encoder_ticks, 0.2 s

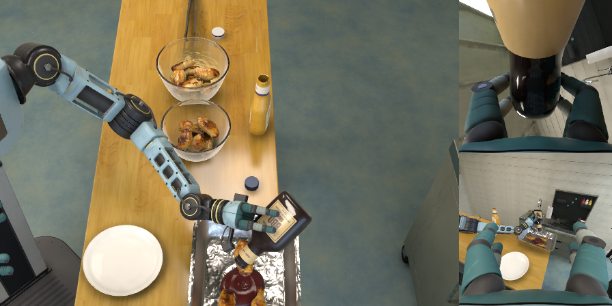R joints 18 12 7 140 78 -80 65, 418 -81 405, 44 90 -7, 90 -42 13, 112, tips 19 -66 131, 19 66 131, -19 66 131, -19 -66 131. L joints 28 35 -31 70 -91 -40 98, 696 409 219, 89 30 35, 11 60 -79, 44, tips 19 30 130, 19 -30 131, -19 -30 131, -19 29 131. Torso joints 805. Camera 1116 -213 1438, -41 45 -79, 71 70 3
2258,2188,2131,3639,2930,1134,2786,112,19,-66,131,19,66,131,-19,66,131,-19,-66,131,2367,2445,1698,2840,1016,1588,3158,44,19,30,130,19,-30,131,-19,-30,131,-19,29,131,805

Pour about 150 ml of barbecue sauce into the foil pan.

2257,2188,2132,3640,2931,1134,2786,112,19,-66,131,19,66,131,-19,66,131,-19,-66,131,2366,2445,1699,2842,1019,1589,3156,29,19,2,120,19,11,112,-19,11,112,-19,-11,113,805
